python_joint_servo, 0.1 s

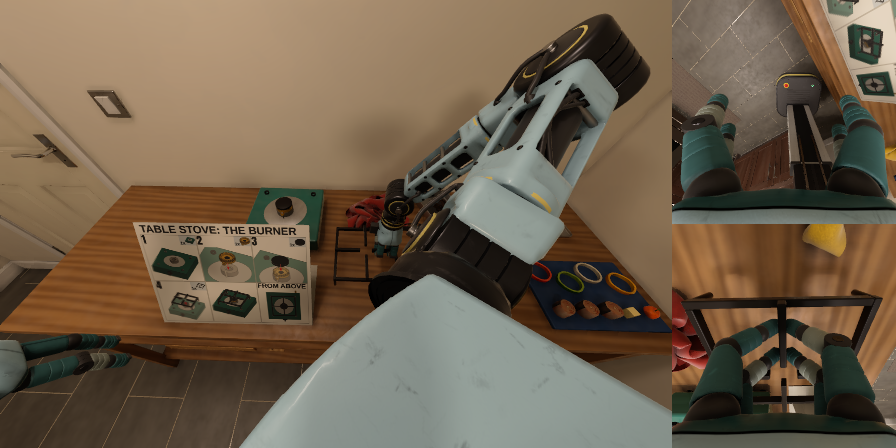R joints 11 119 -66 130 -99 31 80, 219 -450 94, 1 0 -100, -57 82 0, 1, tips 19 -10 130, 19 7 130, -19 7 131, -19 -10 131. L joints 72 42 -56 121 -91 115 -15, 386 142 318, 0 0 -100, 0 -100 0, 112, tips 19 66 131, 19 -66 131, -19 -66 131, -19 66 131. Torso joints 816. Base. Head -52 50. Camera 101 -64 672, 39 -51 -77, -79 -62 0
right.servo_j([0.194, 2.084, -1.154, 2.271, -1.736, 0.546, 1.391])
right.gripper.move(0.001)
right.move_thumb(0.019, -0.010, 0.130)
right.move_index(0.019, 0.007, 0.130)
right.move_middle(-0.019, 0.007, 0.131)
right.move_ring(-0.019, -0.010, 0.131)
left.servo_j([1.255, 0.737, -0.984, 2.112, -1.587, 2.006, -0.268])
left.gripper.move(0.112)
left.move_thumb(0.019, 0.066, 0.131)
left.move_index(0.019, -0.066, 0.131)
left.move_middle(-0.019, -0.066, 0.131)
left.move_ring(-0.019, 0.066, 0.131)
torso.move(0.816)
base.move(0.000, 0.000, 0.000)
head.move(-0.908, 0.871)

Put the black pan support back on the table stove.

right.servo_j([0.269, 2.209, -1.145, 2.297, -1.479, 0.555, 1.167])
right.gripper.move(0.000)
right.move_thumb(0.019, 0.020, 0.110)
right.move_index(0.019, -0.035, 0.092)
right.move_middle(-0.019, -0.034, 0.093)
right.move_ring(-0.019, 0.033, 0.094)
left.servo_j([1.254, 0.738, -0.984, 2.113, -1.588, 2.004, -0.268])
